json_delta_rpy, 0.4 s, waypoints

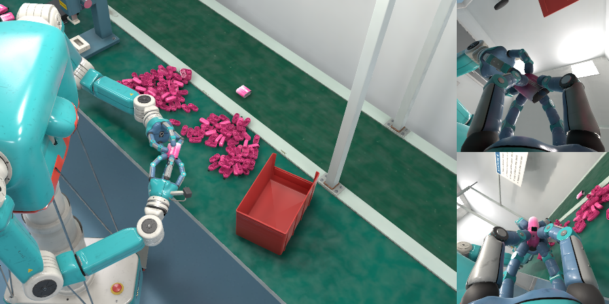R 395 27 160, 17 96 20, -25 24 -94, 17, tips 0 -13 119, 17 0 121, 0 17 122, -17 0 122. L 394 64 163, 47 -87 16, 86 42 -30, 22, tips 0 18 121, 18 0 121, 0 -18 122, -17 0 122. Camera 539 -938 1376, 1 64 -77, 100 2 3

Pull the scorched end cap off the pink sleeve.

{"right": {"position": {"x": -4.5, "y": -10.3, "z": -6.0}, "rotation": {"roll": -0.6, "pitch": 0.0, "yaw": 0.6}, "grip": 0.01, "thumb": {"thumb_x": 0.0, "thumb_y": 21.7, "thumb_z": -15.3}, "index": {"index_x": -34.2, "index_y": 0.0, "index_z": -27.3}, "middle": {"middle_x": 0.0, "middle_y": -34.9, "middle_z": -28.6}, "ring": {"ring_x": 34.5, "ring_y": 0.0, "ring_z": -28.7}}, "left": {"position": {"x": 5.4, "y": 7.4, "z": 2.0}, "rotation": {"roll": 0.0, "pitch": -0.1, "yaw": 1.1}, "grip": 0.06, "thumb": {"thumb_x": 0.0, "thumb_y": -23.9, "thumb_z": -16.0}, "index": {"index_x": -33.9, "index_y": 0.0, "index_z": -27.0}, "middle": {"middle_x": 0.0, "middle_y": 35.0, "middle_z": -28.0}, "ring": {"ring_x": 34.9, "ring_y": 0.0, "ring_z": -28.0}}}
